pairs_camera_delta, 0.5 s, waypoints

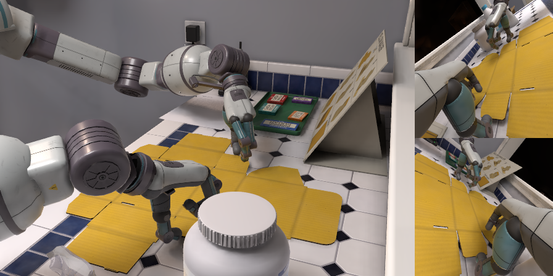R -22 153 754, 25 84 48, 77 -47 43, 38, tips 21 17 141, 23 96 141, 8 54 93. L 82 43 1000, 12 98 18, -18 -15 97, 38, tips 21 -17 141, 23 -96 141, 8 -54 93. Base. Camera 474, 0 -91 -41

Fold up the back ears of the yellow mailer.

R: position x=+9 y=-43 z=+9 rotation rx=+0.3 ry=+0.2 rz=-0.1 grip=-5 thumb thumb_x=+5 thumb_y=+5 thumb_z=-1 index index_x=+0 index_y=+0 index_z=+0 middle middle_x=+0 middle_y=+0 middle_z=+0 | L: position x=-10 y=-23 z=-38 rotation rx=-0.3 ry=-0.1 rz=+0.0 grip=-5 thumb thumb_x=+4 thumb_y=-4 thumb_z=-2 index index_x=+0 index_y=+0 index_z=+0 middle middle_x=+0 middle_y=+0 middle_z=+0 | base forward=+0 left=+0 turn_left=+0.0
